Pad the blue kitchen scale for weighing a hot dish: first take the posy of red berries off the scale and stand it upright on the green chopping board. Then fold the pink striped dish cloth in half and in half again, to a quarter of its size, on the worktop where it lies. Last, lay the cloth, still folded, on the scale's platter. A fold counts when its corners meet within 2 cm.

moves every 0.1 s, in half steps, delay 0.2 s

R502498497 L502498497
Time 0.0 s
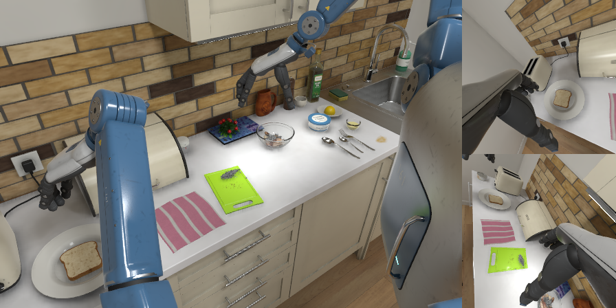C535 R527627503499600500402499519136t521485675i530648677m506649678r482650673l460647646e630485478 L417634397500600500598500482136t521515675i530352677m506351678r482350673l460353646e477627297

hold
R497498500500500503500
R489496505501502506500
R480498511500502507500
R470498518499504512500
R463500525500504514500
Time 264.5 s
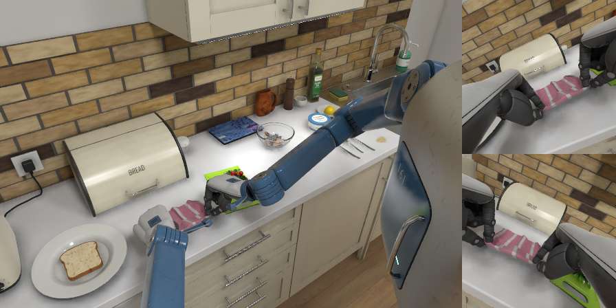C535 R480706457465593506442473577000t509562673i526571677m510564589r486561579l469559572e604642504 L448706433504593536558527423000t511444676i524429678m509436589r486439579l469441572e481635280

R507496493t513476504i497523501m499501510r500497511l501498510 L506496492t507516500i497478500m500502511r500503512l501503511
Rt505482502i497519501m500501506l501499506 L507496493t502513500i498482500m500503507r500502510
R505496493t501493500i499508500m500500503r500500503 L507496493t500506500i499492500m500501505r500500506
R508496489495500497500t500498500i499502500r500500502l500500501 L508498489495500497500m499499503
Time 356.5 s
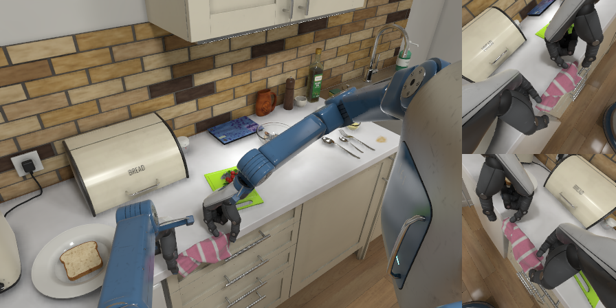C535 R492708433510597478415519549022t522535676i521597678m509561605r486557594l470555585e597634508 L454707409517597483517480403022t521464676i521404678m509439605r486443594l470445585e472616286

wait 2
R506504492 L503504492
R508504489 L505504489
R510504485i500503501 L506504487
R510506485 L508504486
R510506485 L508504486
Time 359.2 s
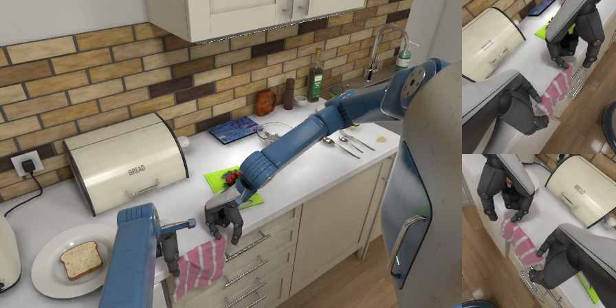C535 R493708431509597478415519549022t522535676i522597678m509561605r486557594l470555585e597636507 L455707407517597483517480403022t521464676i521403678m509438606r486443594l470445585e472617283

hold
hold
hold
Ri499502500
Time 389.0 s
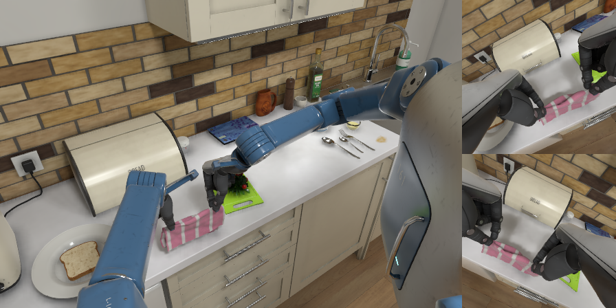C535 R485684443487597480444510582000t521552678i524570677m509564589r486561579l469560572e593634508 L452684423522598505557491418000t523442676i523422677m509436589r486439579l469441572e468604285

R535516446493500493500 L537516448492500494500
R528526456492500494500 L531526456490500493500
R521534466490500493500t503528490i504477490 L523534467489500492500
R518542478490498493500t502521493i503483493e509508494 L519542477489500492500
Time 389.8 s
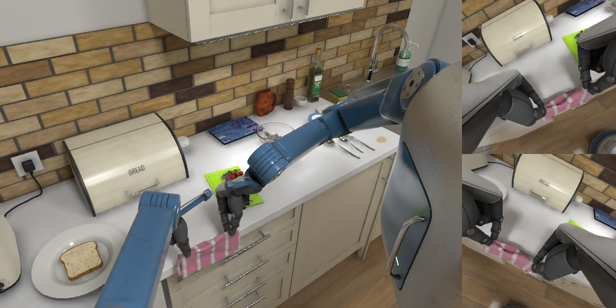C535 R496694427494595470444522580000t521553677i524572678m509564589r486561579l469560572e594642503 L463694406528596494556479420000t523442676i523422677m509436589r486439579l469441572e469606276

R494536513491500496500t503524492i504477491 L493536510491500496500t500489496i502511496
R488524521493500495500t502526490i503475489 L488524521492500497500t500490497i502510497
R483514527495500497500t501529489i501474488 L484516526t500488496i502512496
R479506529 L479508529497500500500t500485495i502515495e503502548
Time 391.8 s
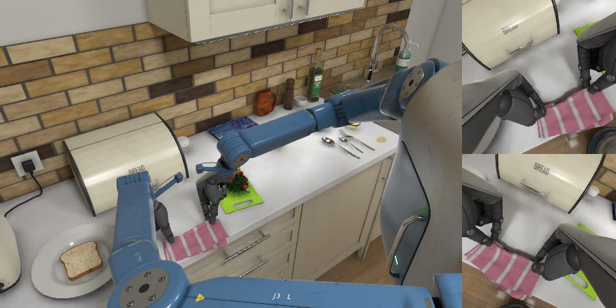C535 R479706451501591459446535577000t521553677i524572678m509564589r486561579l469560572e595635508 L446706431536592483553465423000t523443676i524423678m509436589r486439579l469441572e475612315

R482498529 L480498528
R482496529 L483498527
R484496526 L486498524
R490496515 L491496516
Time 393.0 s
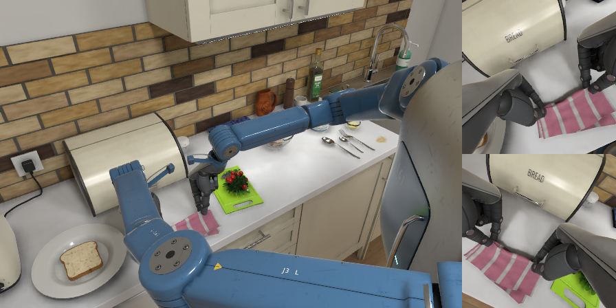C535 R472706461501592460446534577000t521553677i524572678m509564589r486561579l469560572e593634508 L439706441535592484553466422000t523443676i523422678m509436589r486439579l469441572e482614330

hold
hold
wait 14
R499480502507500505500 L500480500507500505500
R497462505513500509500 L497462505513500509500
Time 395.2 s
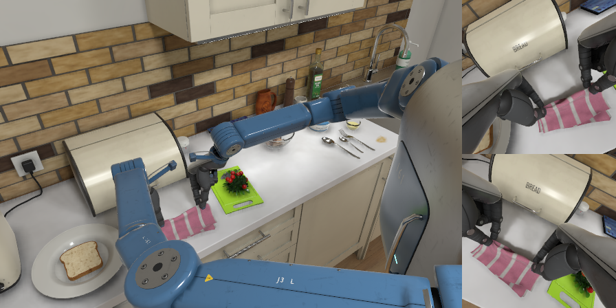C535 R470699464495595469445523580000t521553677i524572678m509564589r486561579l469560572e594632509 L437699443528596493556477420000t523443676i523422678m509436589r486439579l469441572e478613323

R484448516529500518500t502519494i503482493 L483446517530500516500t501483494i503516494
R483452517533500519500t502521493i503480492 L481450516533500519500t501481493i503518493
R489476505533500519500t502524492i503477491 L490476503533500519500t501483494i503516494
R502506487529500518500t502526491i502475489 L503506485530500516500t501481493i503518493
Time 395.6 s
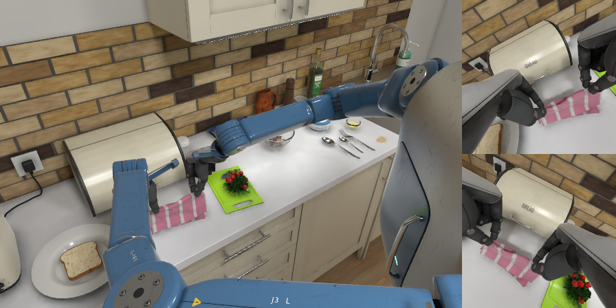C535 R467689468483598487443501582000t521553677i525572678m509564589r486561579l469560572e593630510 L433689448517598511557499418000t523443676i523423678m509436589r486439579l469441572e474611312

R514530473524500514500t502529490i501473488 L515528472525500513500t501479492i504521492
R520538465519500511500t504529489 L521536466522500511500t501477491i504522491
R524540463514500508500e501534478 L527538465516500509500
R525538461508500506500 L528538464509500504500t501477491
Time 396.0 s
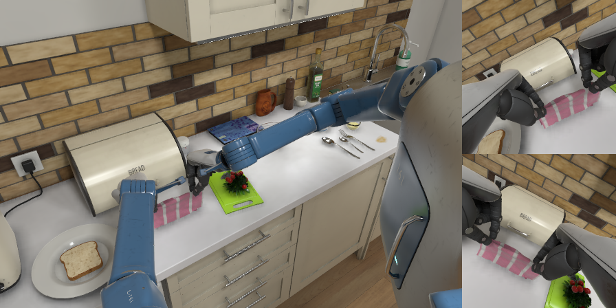C535 R466690467472596505444479580000t520553677i524571678m509564589r486561579l469560572e593634508 L433690446506596529555520419000t523443676i524423678m509436589r486439579l469440572e474618300

R526536462507500505500t504526491i504477490 L528536464506500502500
R528534461505500503500t503519494i503484494 L529534462506500502500
R526530462t503515495i502487495 L528532461t501479492i503520492e514530466
R526526462500500500500 L526528462500500500500t501481493i503518493e510518472
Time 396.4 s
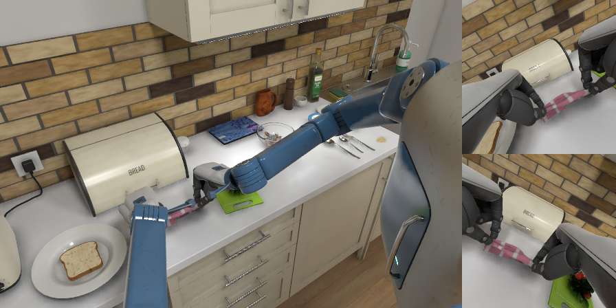C535 R471698461468594511445472579000t520553677i524571678m509564589r486561579l469560572e594640504 L438697440503594535555528421000t523443676i524423678m509436589r486439579l469440572e477629289

R524524466498500499500 L524524466497500498500t501479492i503520492e505510479
R524524466497500498500 L526524467495500497500t500486495i502513495e504508481
R521520471495500497500 L522520469495500497500t500489496i502510496e502500484
R518514474493500495500 L520516475495500497500t500490497i502509497e498494489
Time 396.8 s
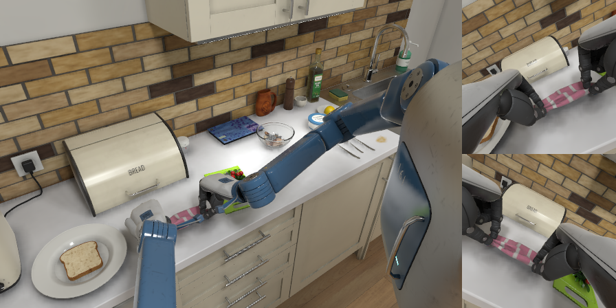C535 R476703454468594511445472579000t520553677i524572678m509564589r486561579l469560572e595645501 L443703433502594535555528421000t523443676i523423678m509436589r486439579l469440572e481634281

R511508484 L513508482495500497500e497494498
Lt500489496i501511496
hold
Lt499490497i501510497
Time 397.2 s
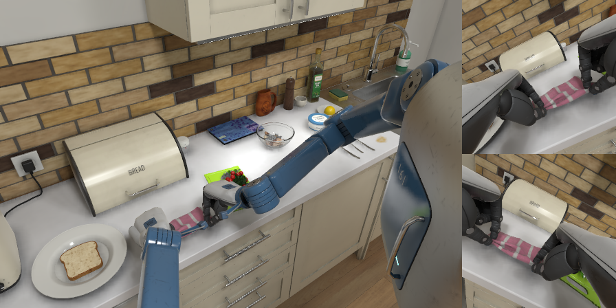C535 R479706449470595508445476580000t520553677i524572678m509564589r486561579l469560572e596647499 L446706429504595532556524421000t523443676i524422678m509436589r486439579l469440572e481635278

Lt500490497
R502496497t503513496i502490496m500499501r500500501l501499502 Lt500493498i501507498m500500501r500501501l501501501
R503496495t502501499i500504500m500498507r500500504l502497504 Lt499504499i500496499m500499505r500501502l500500504
Rt502488500i498520501m499501510r500497510l502496507 Lt499517500i499485500m500501512r500501507l500501507
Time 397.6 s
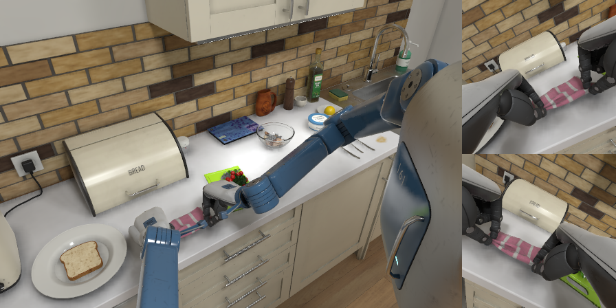C535 R478706450470595508444476580000t520553677i524572678m509564589r486561579l469559572e596647499 L446706429505595532556524420000t522443676i523422678m509436589r486439579l469441572e481635278

Rt501483500i497524500m499499513r500496511l501498510 L502498497t499521501i498481501m500502513r500502508l501503507
Rt500484500m500497507r500498508l500499508 Ll501502505
Rt500493500m500499505r500499504 Li499494500m500501505
Rr500500502l500500502 Lr500500503l501500502
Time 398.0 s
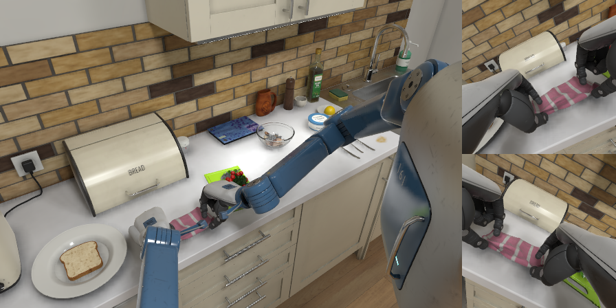C535 R479706449470595508444476580016t521540677i522593678m509562602r486557591l470555582e596648499 L446706429505595532556524420018t521461677i522406678m509438602r486441587l469443580e481635278

Rm500501502 Ll501500502
Rr500500501 Lr500500503l500500502
Lr500500502l500501502
Ri500499500 Lr500501502
R502496497 L502496497l501501501
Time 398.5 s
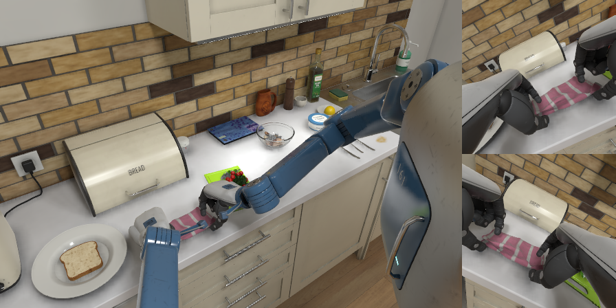C535 R479706449470595508444476580023t521536677i521598678m509562605r486557594l470555585e596648499 L446706429505595532556524420023t521465677i522403678m509438606r486442592l469444583e481635278

Lr500501501
L503496495
R503490495 L505490496
R505478493 L506478495
R505468493 L505468493
R505466493 L503466492
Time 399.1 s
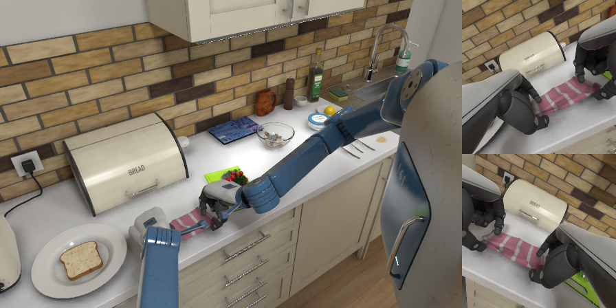C535 R479705449470595508444476580022t521536677i522597678m509562605r486557594l470555585e596648499 L446705428505595532556524420023t521465677i522403678m509438606r486443593l470445585e481635277

R502468497 L502470494500502500500
R499474502498496496500e489482512 L498474496497504498500
R495480511494490491500 L491482499490510498500
R490486518490484486500 L485486504482516497500
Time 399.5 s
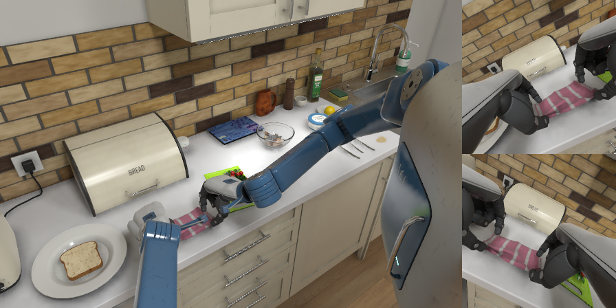C535 R479699448470595508444476580022t521536677i522597678m509562605r486557594l470555585e596647500 L446699428505595532555524420023t521465677i522403678m509438606r486443593l470445585e480633275

R487490522487478481500 L478490507476522496500
R486492527483474479500 L474492509473524493500
R485492528482474477500 L473492508473526493500e476426586
R485494528482474477500 L473492508472526495500
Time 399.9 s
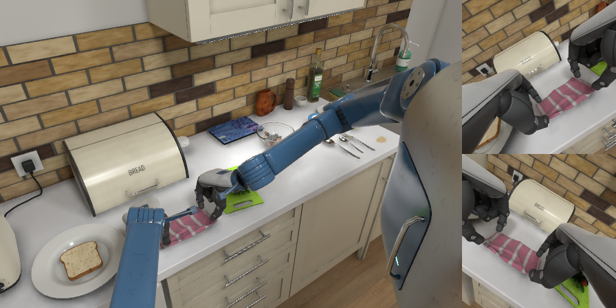C535 R478698452481598498433488573022t521536677i522597678m509562605r486557594l470555585e595639505 L443698428510598519546512412023t521465677i521403678m509438606r486443593l470445585e473620282

R483492527483474479500 L473492508472526495500
R483494527483474479500 L476496510472526495500
R486496524484476481500 L480498511476524496500
R488498521486480485500 L487502508480520498500
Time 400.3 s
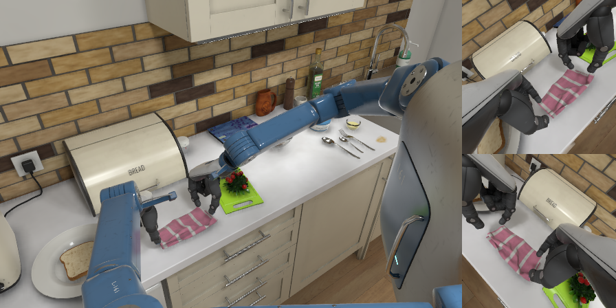C535 R475698457499599485421508560022t521536677i522597678m509562605r486557594l470555585e595628512 L437697429516599497529492405023t521465677i521403678m509438606r486443593l470445585e470609298

R491504516491488491500 L488506506486512500500
R492514514495494497500 L490512508
R492520511 L491520506
R493524510 L494524505
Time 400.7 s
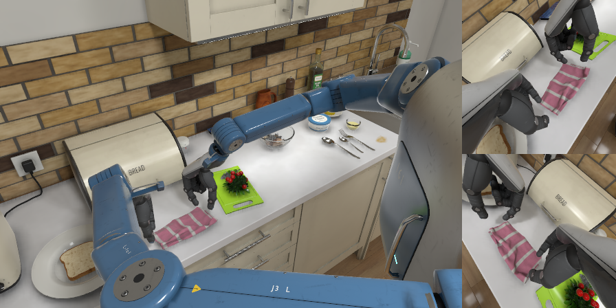C535 R473699461511597478415521549022t521536677i522597678m509562605r486557594l470555585e593623513 L434698430518597482517479404023t521465677i521403678m509438606r486443593l470445585e473608314

R495518507 L495520504
hold
R500500500
hold
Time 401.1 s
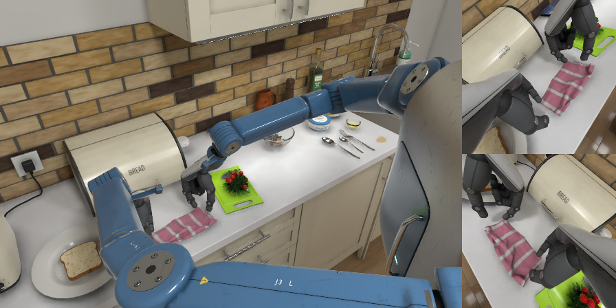C535 R472703463512597477415522548022t521536677i522597678m509562605r486557594l470555585e592625513 L432703432518597482517479404023t521465677i521403678m509438606r486443593l470445585e476610320

hold
hold
hold
R502506497 L502506501
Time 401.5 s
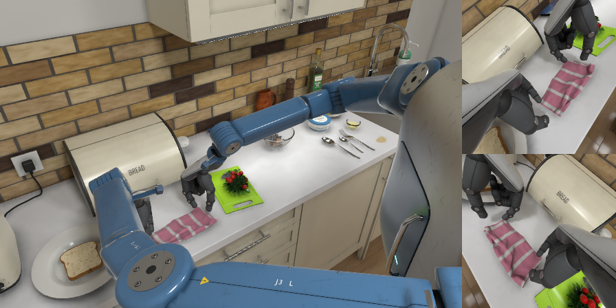C535 R472704463511597477415521548022t521536677i522597678m509562605r486557594l470555585e593625513 L432703432517597482517479404023t521465677i521403678m509438606r486443593l470445585e476610320

R502514497 L499514502
R504518498 L500518500
R504514498 L501514498
R502510497 L503510500
R502508497 L502506497
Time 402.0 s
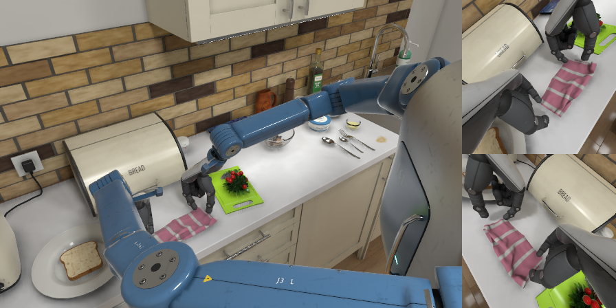C535 R472706463511597477415521548022t521536677i522597678m509562605r486557594l470555585e593626512 L432706432518597482517479404023t521465677i521403678m509438606r486443593l470445585e478612322

hold
L503502495
L502502497i500498501
Ri499501500
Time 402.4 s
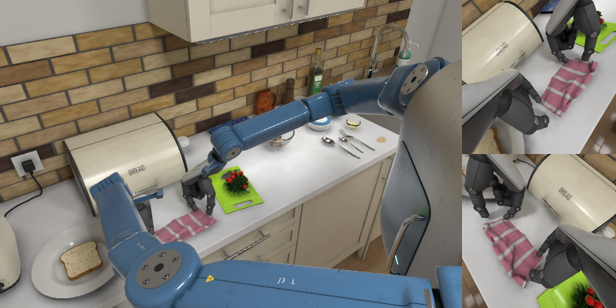C535 R472708463511597477415521548022t521536677i522596678m509562605r486557594l470555585e593627512 L432707433517597483517480404022t521465677i522404678m509438606r486443593l470445585e478613323

Li499497501
R507502490 L507502490
R514502480 L514502480e495500494
R521502471 L521504471i499497500e490498476
R524502466 L521504466i499497500
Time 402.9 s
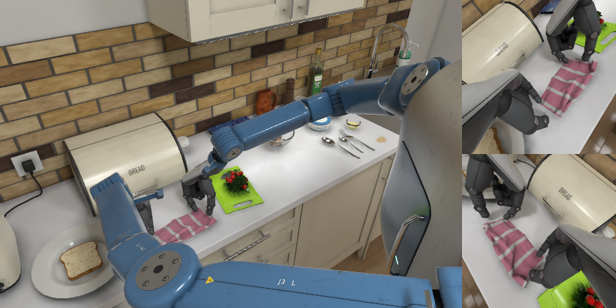C535 R472708462510597477415521549022t521536677i521596678m509562605r486557594l470555585e593627512 L432707432517597483517480404022t521465677i521404678m509439606r486443593l470445585e478613322

R524502466i499502501 L521504466
R524504466 L521504466
R524504466e497506498 L521504466
R524504466e495506497 L521504466
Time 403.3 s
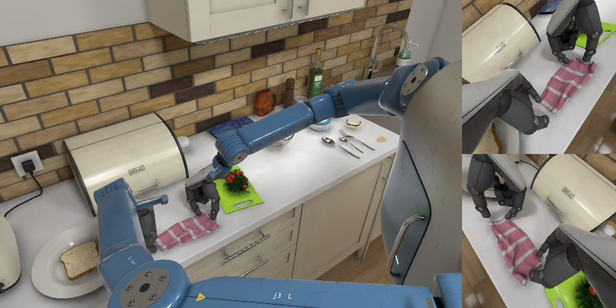C535 R476708456510597478415520549023t521536677i521598678m509562605r486557594l470555585e594628512 L436707427517597483518481403023t521465677i521402678m509438606r486443593l470445585e475612314

R524504466e495508497 L521504466
R524506466i500500499 L523504467i500499501
R524506466 L520504468
R524504466 L523504467
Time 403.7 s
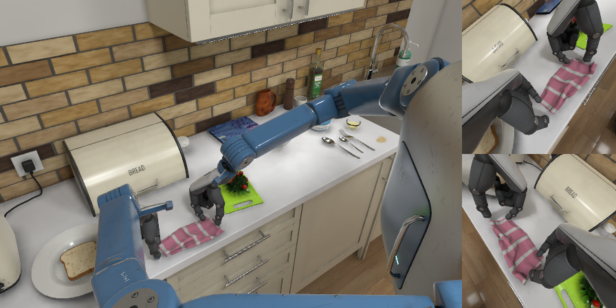C535 R480708450510597478415520549023t521536677i521598678m509562605r486557594l470555585e595628511 L439707422516597484518481403023t521465677i521402678m509438606r486443593l470445585e473612305

R524502466 L521506466
R524502466i500501501 L521506466i500500499
R524504466 L521506466e497500483
R524504466i500501501 L523504467e497494480
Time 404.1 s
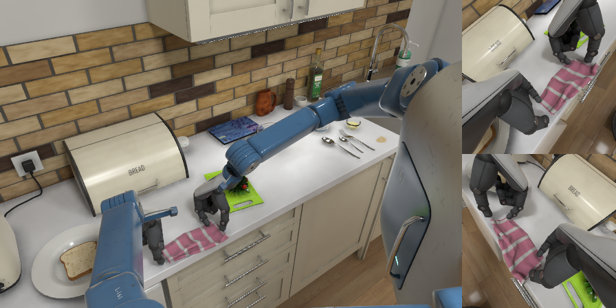C535 R484708444510597478415520549022t521536677i521597677m509562606r486557594l470555585e595630511 L443707417516597484518481403023t521465677i521402679m509439606r486443593l470445585e471611298

R525504464 L521502466i500499501
R525504464 L522502469
R524504466 L520504468
R523506467 L522504469
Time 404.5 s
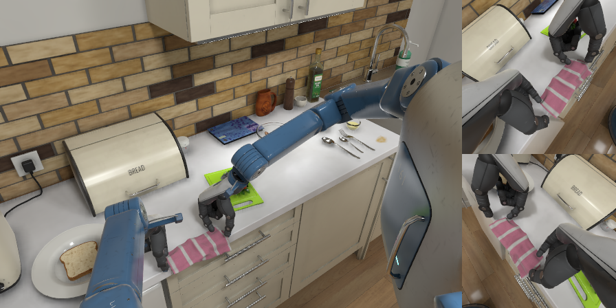C535 R488708438510597478415520549022t521536677i522597678m509562605r486557594l470555585e596631510 L447707411516597484518481403023t521465677i522403678m509439606r486443593l470445585e470610292

R518506474 L516504474
R513504485 L509504484
Ri499502500
L503504495
